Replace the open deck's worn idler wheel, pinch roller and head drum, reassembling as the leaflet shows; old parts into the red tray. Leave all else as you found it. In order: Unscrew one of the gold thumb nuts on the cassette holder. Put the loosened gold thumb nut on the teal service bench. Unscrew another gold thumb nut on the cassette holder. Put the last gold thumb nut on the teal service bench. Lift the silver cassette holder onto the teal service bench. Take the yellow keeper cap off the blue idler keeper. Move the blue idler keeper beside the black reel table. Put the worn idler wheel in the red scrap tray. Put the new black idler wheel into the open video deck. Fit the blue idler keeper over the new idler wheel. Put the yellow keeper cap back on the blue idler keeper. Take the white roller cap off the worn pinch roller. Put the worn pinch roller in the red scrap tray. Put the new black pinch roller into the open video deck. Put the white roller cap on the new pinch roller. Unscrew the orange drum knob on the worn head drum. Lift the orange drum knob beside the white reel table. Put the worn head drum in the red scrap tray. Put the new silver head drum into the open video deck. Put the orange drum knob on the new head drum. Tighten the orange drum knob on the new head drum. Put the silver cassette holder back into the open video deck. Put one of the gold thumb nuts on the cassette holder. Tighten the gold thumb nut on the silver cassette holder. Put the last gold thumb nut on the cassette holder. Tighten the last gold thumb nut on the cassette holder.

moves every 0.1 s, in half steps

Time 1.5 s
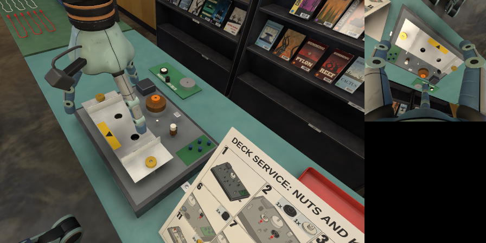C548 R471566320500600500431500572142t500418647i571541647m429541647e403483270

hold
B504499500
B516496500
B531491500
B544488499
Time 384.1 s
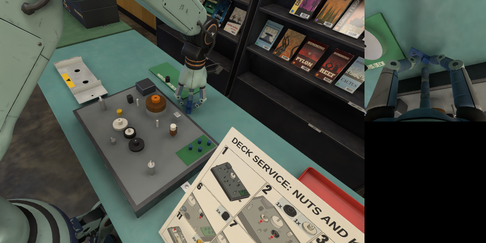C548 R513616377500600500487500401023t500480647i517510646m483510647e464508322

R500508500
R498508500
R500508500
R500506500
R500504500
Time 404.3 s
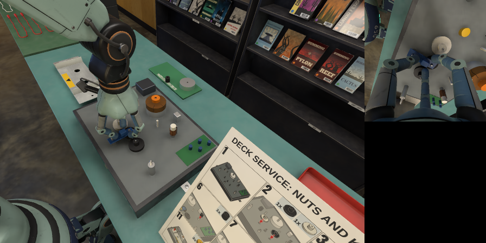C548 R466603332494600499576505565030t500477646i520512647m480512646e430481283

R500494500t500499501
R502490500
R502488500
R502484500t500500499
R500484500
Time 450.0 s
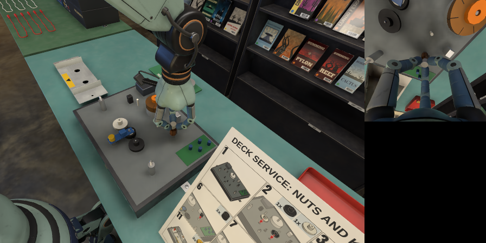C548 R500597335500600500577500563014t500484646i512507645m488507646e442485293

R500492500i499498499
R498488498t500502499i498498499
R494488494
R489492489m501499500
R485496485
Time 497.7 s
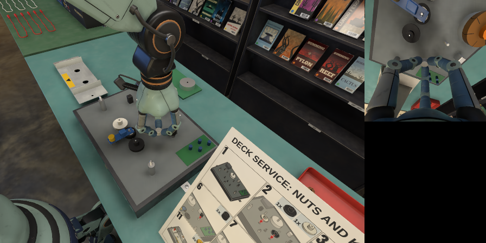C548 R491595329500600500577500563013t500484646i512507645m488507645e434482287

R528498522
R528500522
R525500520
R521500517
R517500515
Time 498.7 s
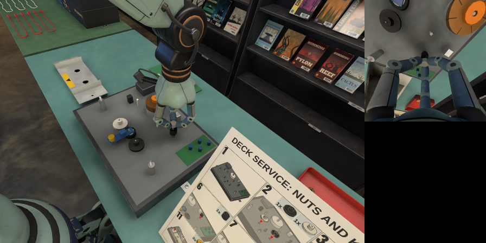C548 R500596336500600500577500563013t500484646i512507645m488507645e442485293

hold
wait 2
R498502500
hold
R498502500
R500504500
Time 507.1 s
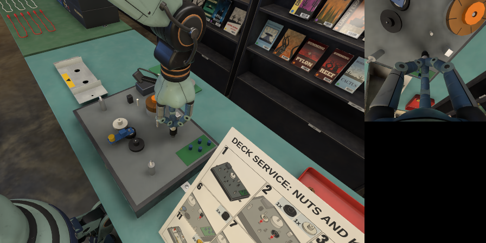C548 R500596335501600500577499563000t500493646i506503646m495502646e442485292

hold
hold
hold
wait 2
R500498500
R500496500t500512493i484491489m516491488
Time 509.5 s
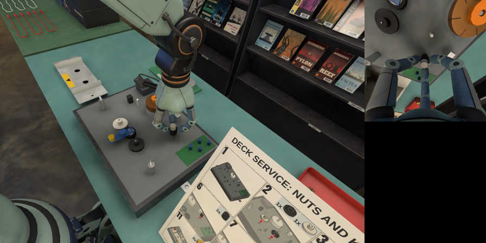C548 R500600336500600500577500563025t500479647i518510646m482510646e443485294

Rt500503499i498499499m502499499
Rt500503500i497499500m502499500
Rt500502499i498499499m502499499
Rt500503501i497499501m503499501
Rt500502500i499499500m502499500
hold
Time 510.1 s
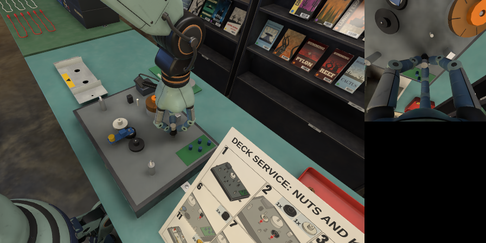C548 R500600336500600500577500563017t500483647i514508646m486508646e443485294

Rt500503499i498499499m502499499
Rm502499499
Rt500503499
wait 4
R500500500
R500498500
hold
R500496500
hold
hold
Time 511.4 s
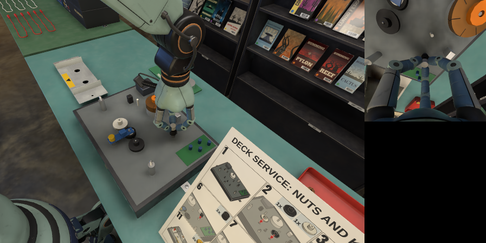C548 R499599336500600500577500563014t500484647i512507645m487508646e443485294

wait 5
R500500500t500505498i496497498m505497498
R500502500t500507497i493496497m507495497
hold
R500502500t500508496i493496496m508495495
Rt500511495i489494494m512493493
Rt500513493i487492492m515491491
Rt500513493i486492491
Rt500513493m515491491
Rt500513493i485491491m515491490
Rt500514493i485491490m516490490
hold
Ri484490490
Rt500515492m517490489
Ri483490489m517489489
Rm518489488
hold
Rt500516491i482489488
Rt500517491i482489487m519488487
Ri481489487
Rm520488486
R500496502
hold
R502496500
R502494500
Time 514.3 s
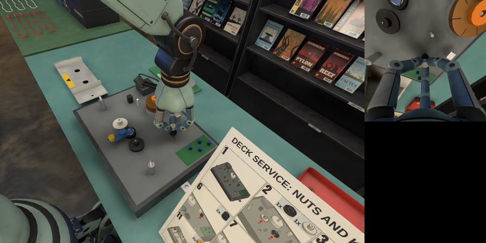C548 R499599335500600500577500564010t500486646i510506645m489506645e443485294

hold
R500494500
Rt500518490i482488487
R500498500
R500498500
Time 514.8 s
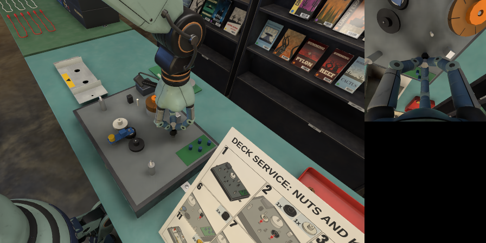C548 R500598335500600500577500564009t500486646i510507645m489505645e443485293

R500498500
hold
hold
Ri482487486m520490487
hold
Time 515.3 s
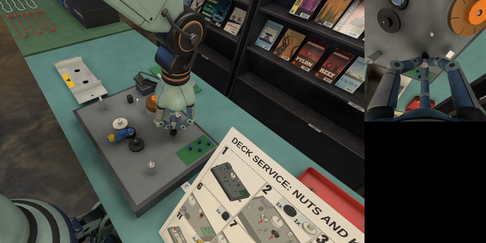C548 R500598335500600500577500563009t500486646i510506644m489505645e443485293

hold
Rt500513493i487490491m516493491
Rt500510495i490492494m512495494
Rt500508496i493493495m510497495
Rt500507497i494494497m507497497
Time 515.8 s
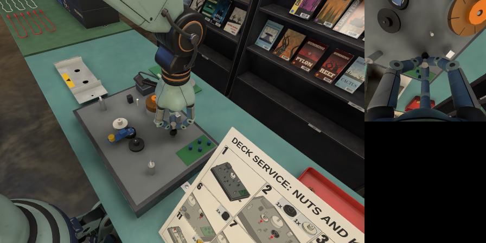C548 R500598335500600500577500563010t500486646i511506645m489507645e443485293

Rt500506497i495495497m506498497
Rt500505498i495496497m504497498
R500498500i495497497m503498498
Rt500504498
R500496502i496498498m503498499
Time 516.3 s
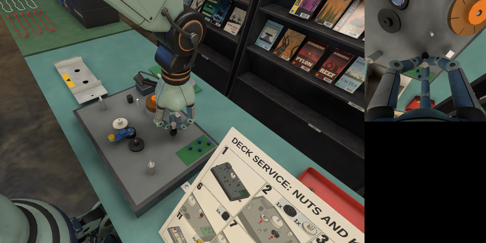C548 R500598335500600500577500563012t500485646i512506645m489507645e443485293

R500496500
R500496500t500502499i499499500m501499500
hold
Ri499498499
hold
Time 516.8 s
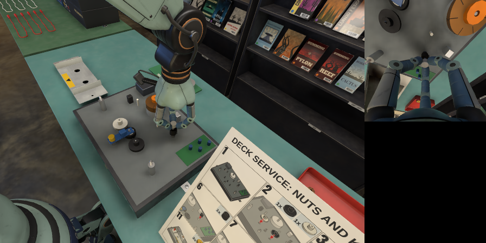C548 R500597336500600500577500563013t500485646i512507645m488508646e442485293

hold
hold
R498502500
R498504500
R500504498
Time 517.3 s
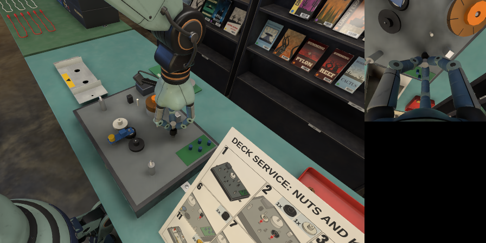C548 R499598336500600500577500564013t500485646i512507645m488508646e442485293

R500504498i498499499m501498499
R500504500
R500504500
R500504500
R500504500
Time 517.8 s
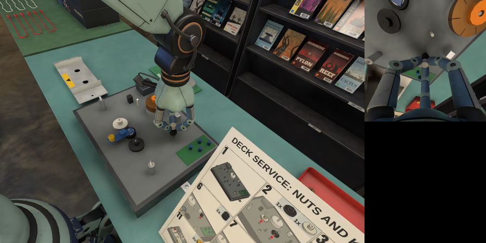C548 R499599335500600500577500563013t500485646i512507645m488507646e443485293

R500504500
hold
Ri498498499m503498498
hold
hold
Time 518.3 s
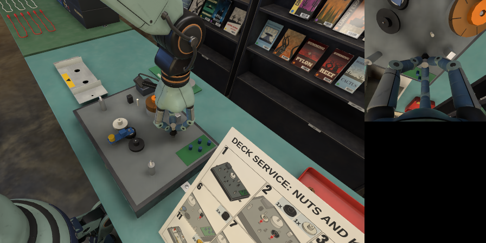C548 R499599335500600500577500563012t500485646i512507645m488507645e443485294

Rt500501500i499499500m501499500
Rt500501500i500501500m500500501
Rt500498500i502501500m498501500
Rt500496500i504502500m496502500
hold
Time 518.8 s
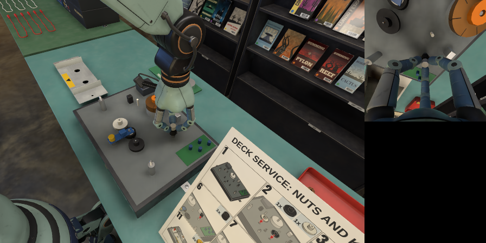C548 R499599335500600500577500563018t500482647i514508645m485508646e443485293

Rt500497500i502501500
Ri502501501
Rt500499500m499501501
Ri502501501
Rm499501500
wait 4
R500494500
R500486500
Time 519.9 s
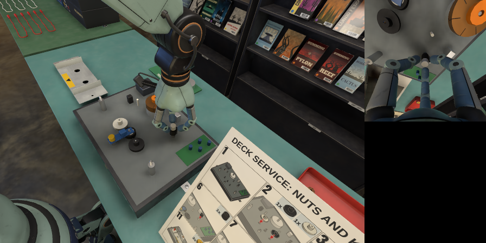C548 R500598335500600500577500563024t500480647i517510646m483510646e443485293

R500478500
R498478500
R498488500
R500496500
hold
Rt500505500i496498500m503498500
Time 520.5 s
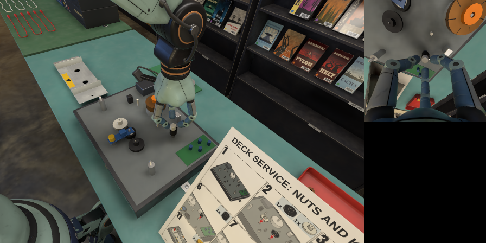C548 R499595335500600500577500563024t500480647i517510646m483510646e441484292

hold
Rt500505500i496498500m504498500
Rt500505500i496497500m504498500
Rt500505500i496497500m504498500
Rt500505500i496497500m504498500
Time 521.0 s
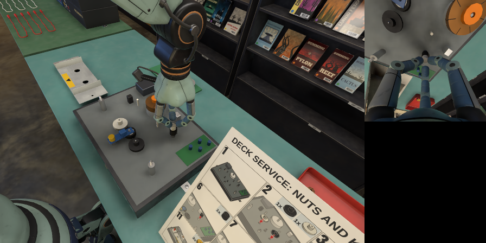C548 R499595335500600500577500563011t500488647i512507647m488507646e441484292

Rt500505500i495498500m504498500
Rt500505500i495498500m504497500
Rt500505500i495498500m504497500
Ri495497500m504497500
Rm505497500
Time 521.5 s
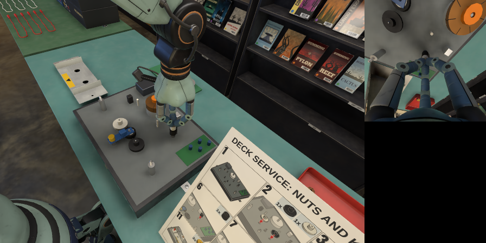C548 R499595335500600500577500563000t500493648i507505648m492505647e441484292

Rt500505498i495496497m504497498
Rt500510495i489493493m510494494
Rt500513493i485491490m514492491
Rt500518489i479487484m520488485
Rt500518489i478487484m521488485
Ri478486483m521488484
hold
R500502500m520488485
hold
R500504500
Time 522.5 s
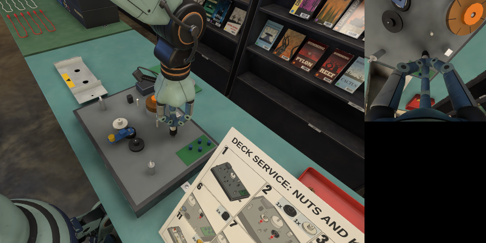C548 R499595335500600500577500563000t500495647i505504647m494504647e441484292

hold
R500502500
R500502500
R500504500
hold
